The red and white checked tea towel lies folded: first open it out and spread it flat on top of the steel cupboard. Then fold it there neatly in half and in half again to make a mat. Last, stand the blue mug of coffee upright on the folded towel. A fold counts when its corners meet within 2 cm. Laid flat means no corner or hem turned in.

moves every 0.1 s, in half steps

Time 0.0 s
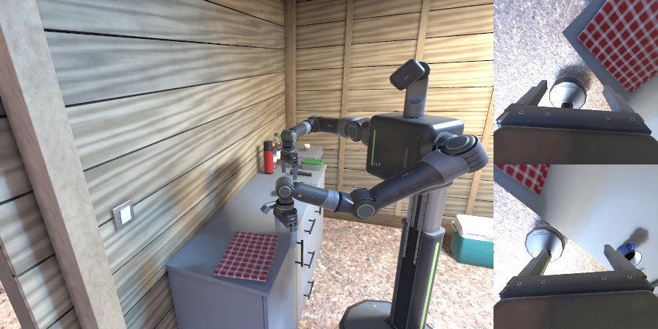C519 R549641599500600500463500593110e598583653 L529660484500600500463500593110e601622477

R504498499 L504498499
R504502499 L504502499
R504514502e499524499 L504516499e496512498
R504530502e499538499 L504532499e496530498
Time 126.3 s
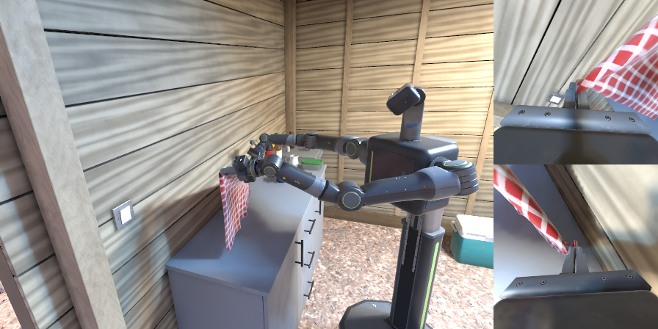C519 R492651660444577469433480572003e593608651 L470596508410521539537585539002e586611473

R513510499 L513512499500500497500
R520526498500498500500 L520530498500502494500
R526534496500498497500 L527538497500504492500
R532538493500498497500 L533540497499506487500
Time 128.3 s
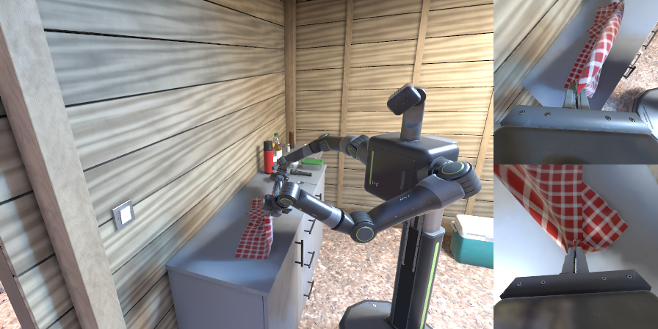C519 R533696655464584460422497563003e615614658 L513644505466569564594532516002e597641467

R527520497501498499500 L530522494502504490500
R524518497 L527520497502504493500
R523514495500500497500 L524516497500504494500
R520512498 L520514498500502494500
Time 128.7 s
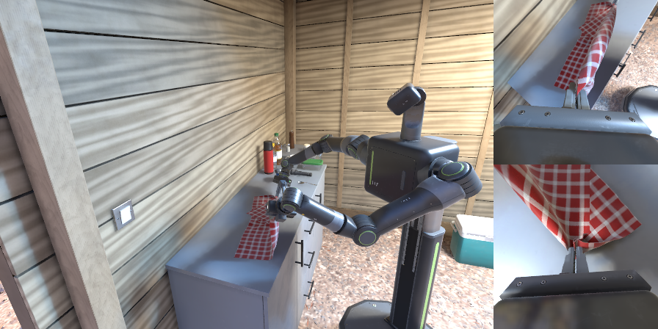C519 R538700655466585460422498562003e618616658 L519649505472571565596526513002e599644468

R513506499 L511506498
L506502497501502499500
hold
hold
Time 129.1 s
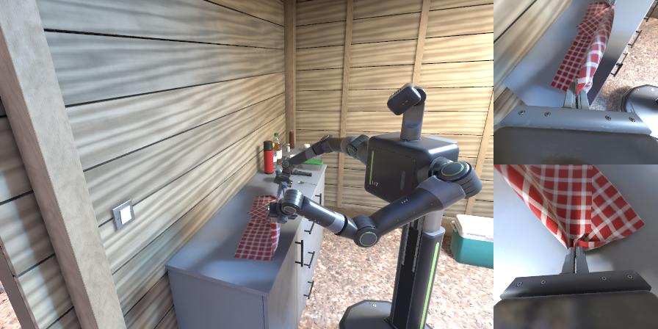C519 R539702655466585460422498563003e619617658 L520650505474571566596524512002e599645467

hold
hold
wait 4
R504498499500498500540
R504498499500498500540
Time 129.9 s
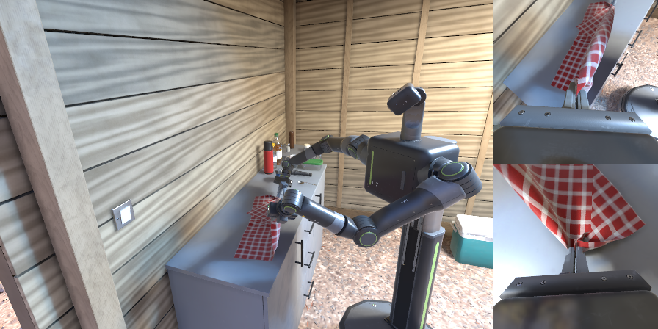C519 R539702655466585459422498562003e619617658 L520650505474571566596524512002e599645467

R503498497500500500540
R503498497500500500540
R503498500500500500540
R503496500501500501531
